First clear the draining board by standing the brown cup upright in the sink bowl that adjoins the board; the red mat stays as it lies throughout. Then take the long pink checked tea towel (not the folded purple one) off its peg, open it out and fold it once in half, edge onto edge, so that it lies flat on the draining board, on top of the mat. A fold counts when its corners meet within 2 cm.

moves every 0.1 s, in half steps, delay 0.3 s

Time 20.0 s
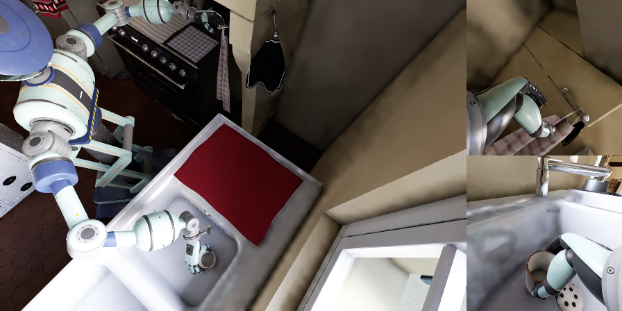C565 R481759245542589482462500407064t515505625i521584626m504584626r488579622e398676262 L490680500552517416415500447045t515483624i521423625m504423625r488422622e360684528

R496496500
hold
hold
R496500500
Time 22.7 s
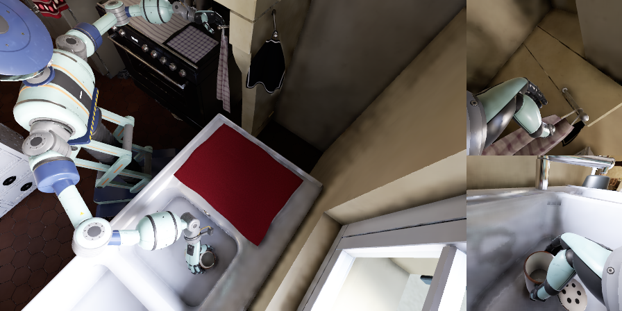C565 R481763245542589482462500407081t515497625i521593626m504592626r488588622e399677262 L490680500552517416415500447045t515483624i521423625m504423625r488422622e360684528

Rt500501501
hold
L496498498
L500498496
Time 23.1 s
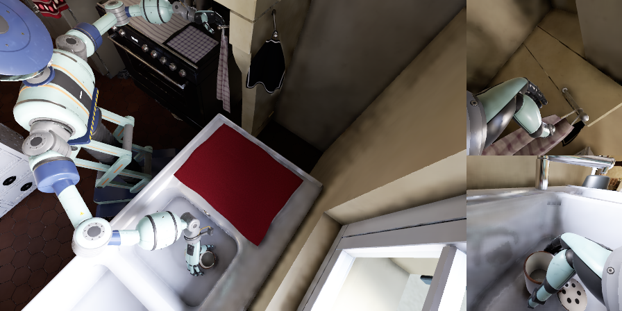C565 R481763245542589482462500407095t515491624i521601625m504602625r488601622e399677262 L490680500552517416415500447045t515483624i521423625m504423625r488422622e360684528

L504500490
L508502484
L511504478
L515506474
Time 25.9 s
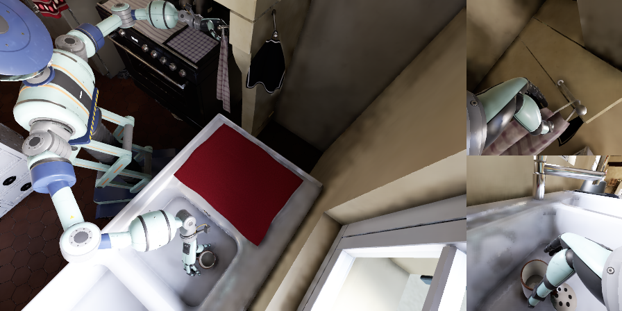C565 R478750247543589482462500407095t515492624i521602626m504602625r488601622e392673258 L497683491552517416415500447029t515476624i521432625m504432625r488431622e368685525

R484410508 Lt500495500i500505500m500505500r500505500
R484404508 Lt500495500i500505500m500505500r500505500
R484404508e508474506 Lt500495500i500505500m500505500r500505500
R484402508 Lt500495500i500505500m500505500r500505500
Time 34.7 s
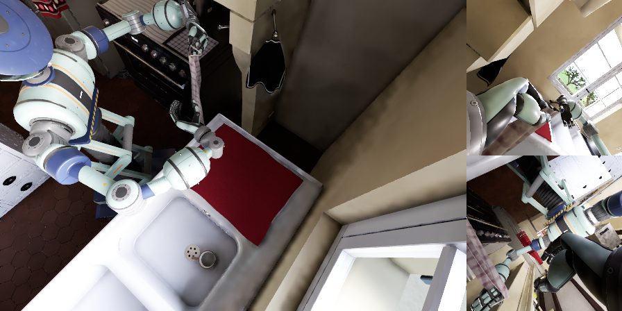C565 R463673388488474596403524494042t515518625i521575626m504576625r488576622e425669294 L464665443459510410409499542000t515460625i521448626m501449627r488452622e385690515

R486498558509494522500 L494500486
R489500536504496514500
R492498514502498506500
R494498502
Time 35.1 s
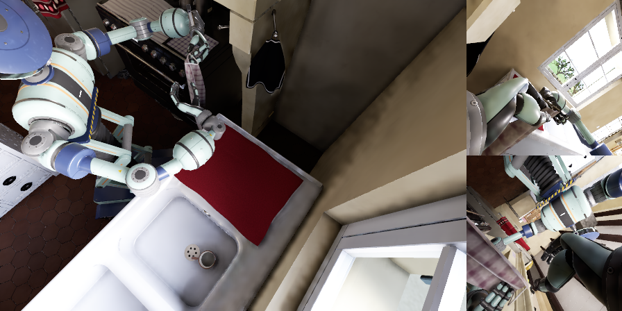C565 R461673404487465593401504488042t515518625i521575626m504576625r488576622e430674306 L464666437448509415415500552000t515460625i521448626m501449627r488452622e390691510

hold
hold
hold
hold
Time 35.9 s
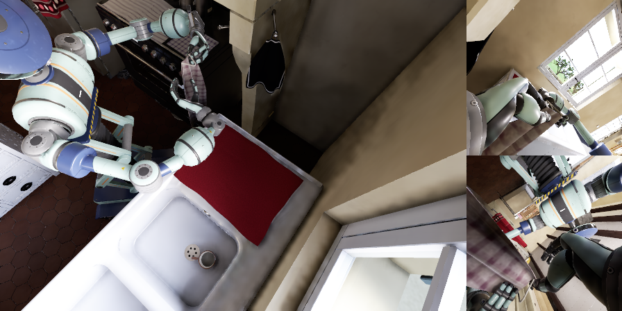C565 R460673407488463592401500487042t515518625i521575626m504576625r488576622e431677310 L463666436448509415414500552000t515460625i521448626m501449627r487452622e390691510

hold
R494496514
R493492528500498500500
R489488540
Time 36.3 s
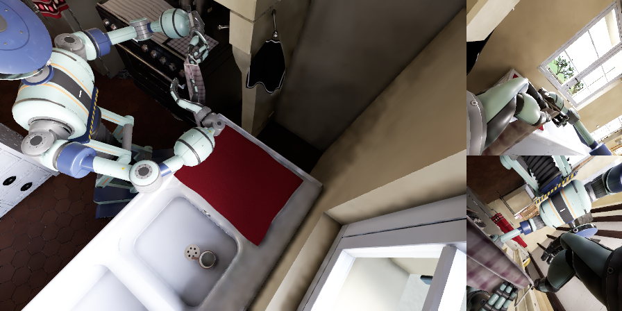C565 R460673407488463592401500487042t515518625i521575626m504576625r488576622e431677309 L463666436448509415414500552000t515460625i521448626m501449627r487452622e390691510

R487484548502498500500
R489484544
R491486534500500500500
R491488522
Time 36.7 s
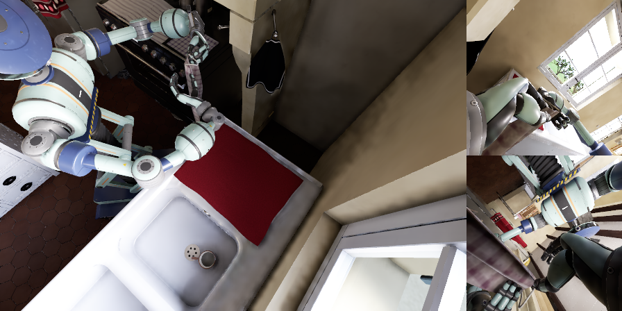C565 R459671415486462592401500485042t515518625i521575626m504576625r488576622e433677316 L463666436448509415414500552000t515460625i521448626m501449627r487452622e390691510

R492490514
R494494506
hold
hold
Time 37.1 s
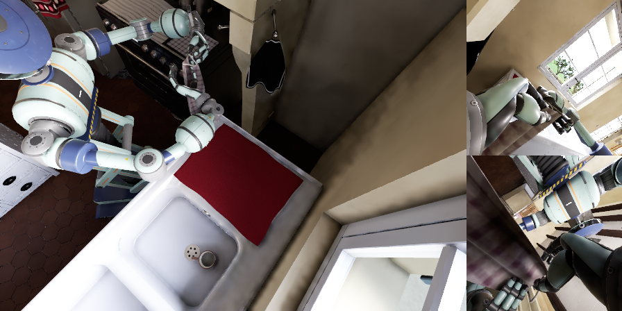C565 R458669421486462592401500485042t515518625i521575626m504576625r488576622e434676320 L463666436448509415414500552000t515460625i521448626m501449627r487452622e390691510

hold
hold
Rt500501500i500499500m500499500r500499500
Rt500505500i500495500m500496500r500495500
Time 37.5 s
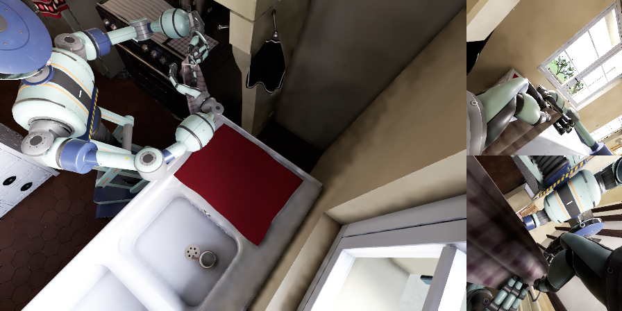C565 R458668422486462592401500485042t515518625i521575626m504576625r488576622e434676321 L463666436448509415414500552000t515460625i521448626m501449627r487452622e390691510

Ri500494500m500495500r500494500
Rt500505500i500494500m500495500r500494500
Rt500505500i500494500m500495500r500494500
Ri500494500m500495500r500494500
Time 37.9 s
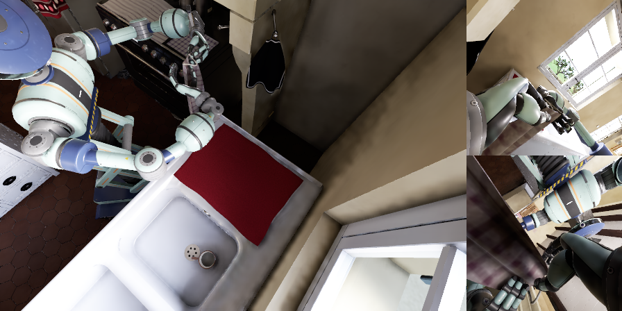C565 R458668422486462592401500485035t515522625i521571626m504572625r488572622e434676321 L463666436448509415414500552000t515460625i521448626m501449627r487452622e390691510

Rt500505500i500494500m500495500r500494500
Rt500505500i500494500m500495500r500494500
Rt500505500i500494500m500495500r500494500
Rt500505500i500494500m500495500r500494500
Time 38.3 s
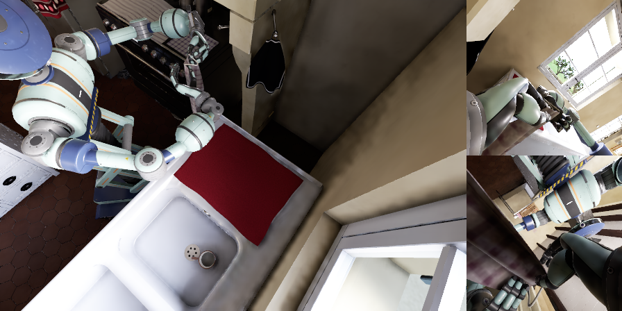C565 R458668422486462592401500485023t515527625i521564626m504566625r488565622e434676321 L463666436448509415414500552000t515460625i521448626m501449627r487452622e390691510

Rt500505500i500494500m500495500r500494500
Rt500505500i500494500m500495500r500494500
Rt500505500i500494500m500495500r500494499
Rt500506500i500493499m500495500r500494499
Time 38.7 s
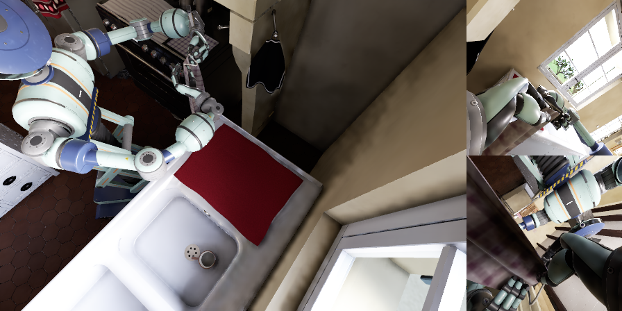C565 R458668422486462592401500485011t515532625i521557626m504560625r488558622e434676320 L463666436448509415414500552000t515460625i521448626m501449627r487452622e390691510

Rt500506500i500493498m500495500r500494500
Rt499507499m500494499
Rt499504499i499496499m500494499
Rm500493499
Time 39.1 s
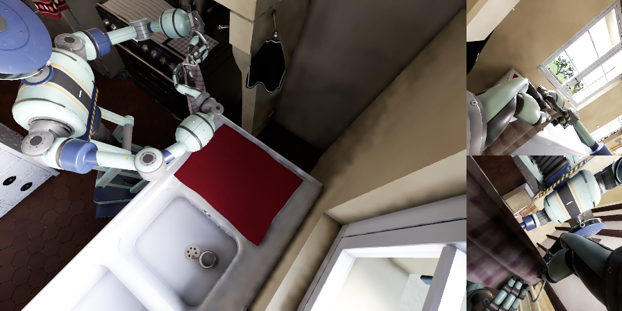C565 R458668422486462592401500485001t516537626i522552626m504554626r488550622e434676320 L463666436448509415414500552000t515460625i521448626m501449627r487452622e390691510

Rt500514496i499491497m500497498
Rt502527490i499485494m501494496
Rt504538483i498479491m501491494
Rt503538482
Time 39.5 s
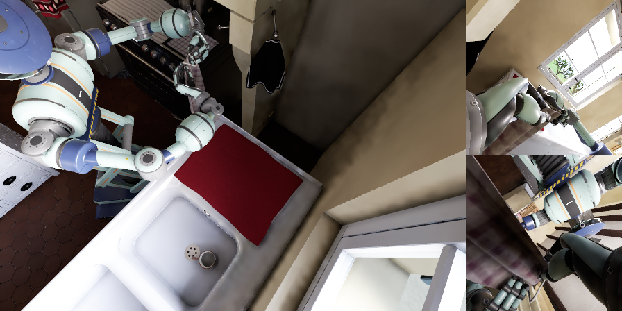C565 R458668422486462592401500485000t515536626i521551626m503551626r488547622e434676320 L463666436448509415414500552000t515460625i521448626m501449627r487452622e390691510

Rm501489494
Ri497480490
Ri498479490
hold
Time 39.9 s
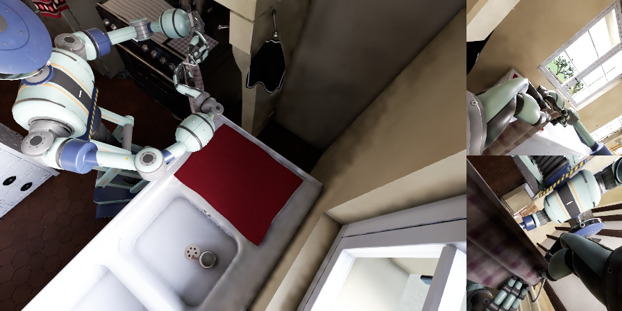C565 R458668422486462592401500485000t515537626i521551626m502552626r488547622e434676320 L463666436448509415414500552000t515460625i521448626m501449627r487452622e390691510

hold
hold
hold
hold
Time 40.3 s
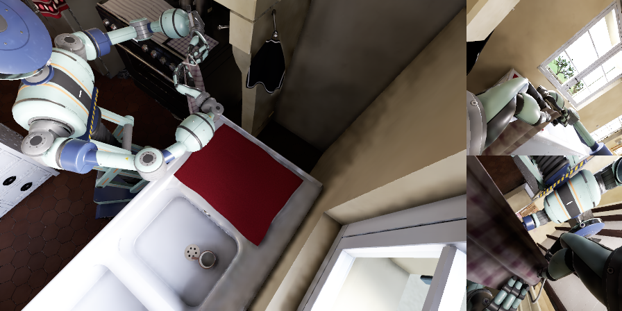C565 R458668422486462592401500485000t515538626i521552626m502552626r488547622e434676321 L463666436448509415414500552000t515460625i521448626m501449627r487452622e390691510

hold
hold
hold
hold
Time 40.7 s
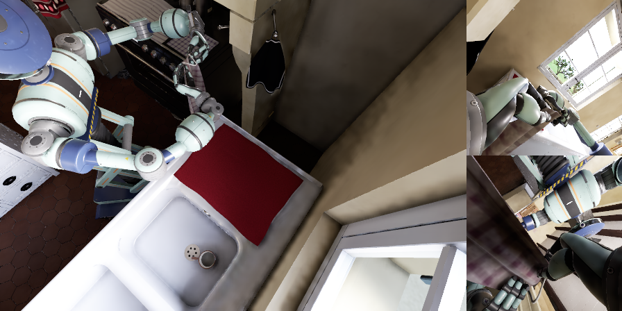C565 R458668422486462592401500485000t515538626i521552626m502552626r488547622e434676321 L463666436448509415414500552000t515460625i521448626m501449627r487452622e390691510

hold
hold
hold
hold
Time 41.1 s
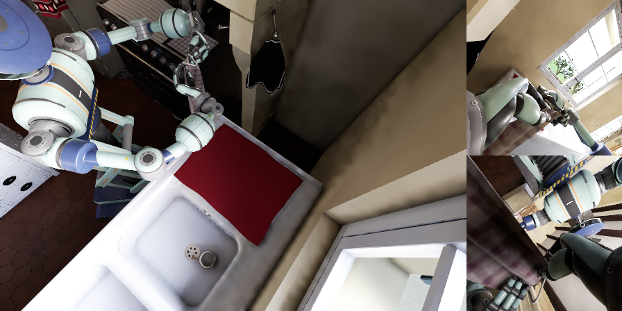C565 R458668422486462592401500485000t515538626i521552626m502552626r488547622e434676321 L463666436448509415414500552000t515460625i521448626m501449627r487452622e390691510

hold
hold
hold
hold
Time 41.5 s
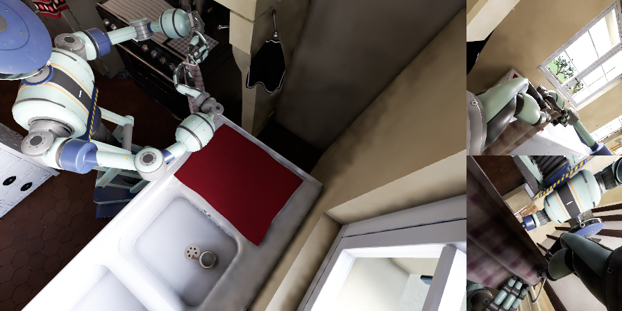C565 R458668422486462592401500485000t515538626i521552626m502552626r488547622e434676321 L463666436448509415414500552000t515460625i521448626m501449627r487452622e390691510

hold
hold
hold
hold
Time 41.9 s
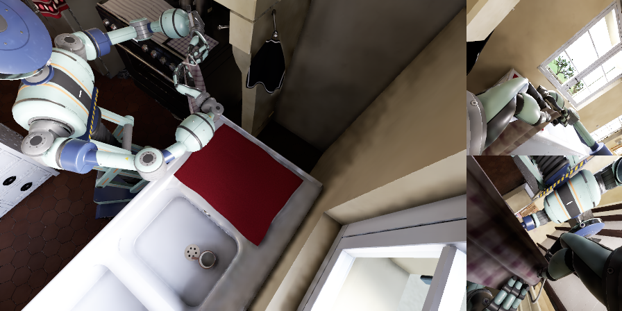C565 R458668422486462592401500485000t515538626i521552626m502552626r488547622e434676321 L463666436448509415414500552000t515460625i521448626m501449627r487452622e390691510

hold
hold
hold
hold
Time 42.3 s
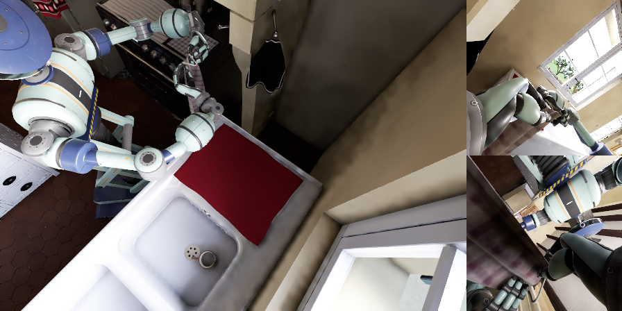C565 R458668422486462592401500485000t515538626i521552626m502552626r488547622e434676321 L463666436448509415414500552000t515460625i521448626m501449627r487452622e390691510

hold
hold
hold
hold
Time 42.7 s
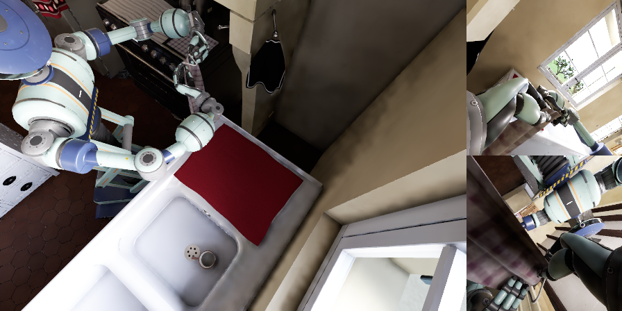C565 R458668422486462592401500485000t515538626i521552626m502552626r488547622e434676321 L463666436448509415414500552000t515460625i521448626m501449627r487452622e390691510

hold
hold
hold
hold
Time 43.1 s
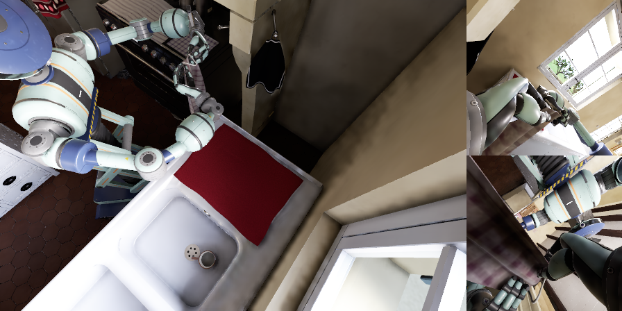C565 R458668422486462592401500485000t515538626i521552626m502552626r488547622e434676321 L463666436448509415414500552000t515460625i521448626m501449627r487452622e390691510

hold
hold
hold
hold
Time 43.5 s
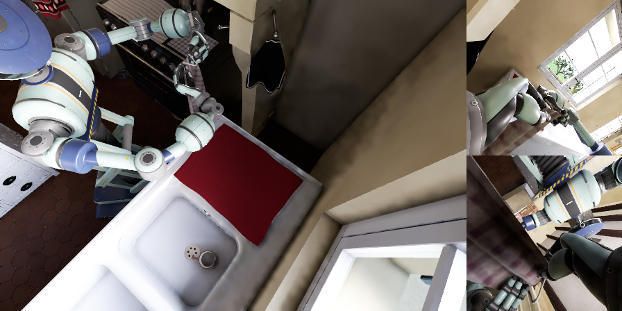C565 R458668422486462592401500485000t515538626i521552626m502552626r488547622e434676321 L463666436448509415414500552000t515460625i521448626m501449627r487452622e390691510

hold
hold
R494498492500506500500 L498498492
R493498482498512500500 L497498482502496500500
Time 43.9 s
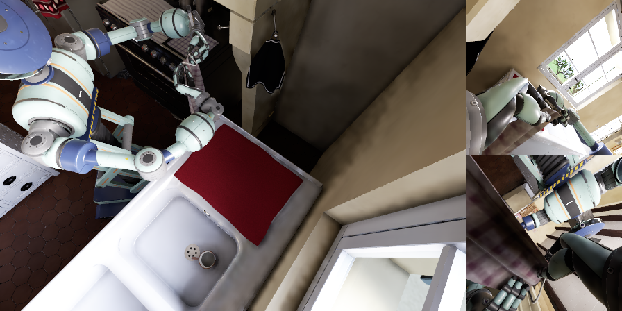C565 R458668422486462592401500485000t515538626i521552626m502552626r488547622e434676321 L463666436448509415414500552000t515460625i521448626m501449627r487452622e390691510

R491498466496520500500e491496452 L497496466502492500500
R489496452496528500500 L499496454502490500500
R486496440496536502500 L498496442504488502500
R484498434494542502500 L500498432504484502500
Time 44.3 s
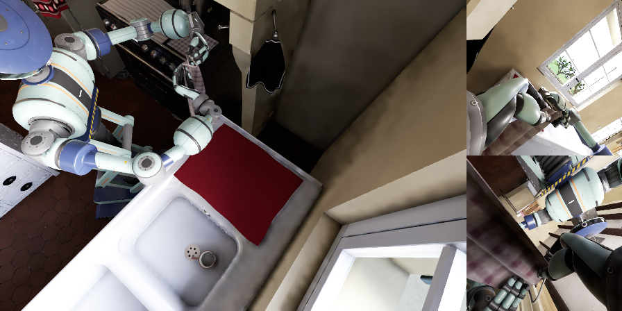C565 R458669418494464593400500494000t515538626i521552626m502552626r488547622e432675312 L464666433451509413413499549000t515460625i521448626m501449627r487452622e390691510

R484498432494544500500 L500498430504484500500
R486498434494544500500 L500498432504484500500
R490498436494542502500e444500422 L502498434504484500500e527486479
R496502436496540504500e446502435 L508500434502484500500e531482475
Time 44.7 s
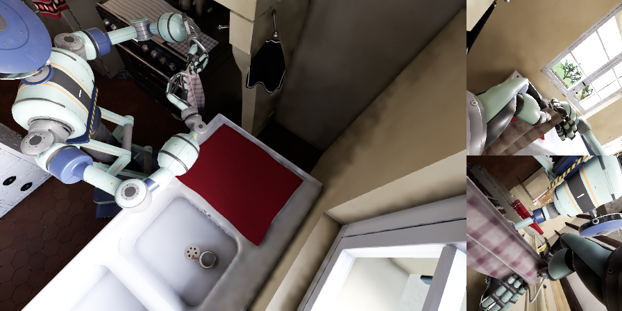C565 R457668404523467592403499524000t515538626i521552626m502552626r488547622e422675287 L465666419460511409409497540000t515460625i521448626m501449627r487452622e392690508

R508508438498536506500 L518508433502486502500
R520514441500528508500 L526514437504486502500
R536524441502524512500 L540524439504486502500
R546528443506520516500 L548528441504486500500
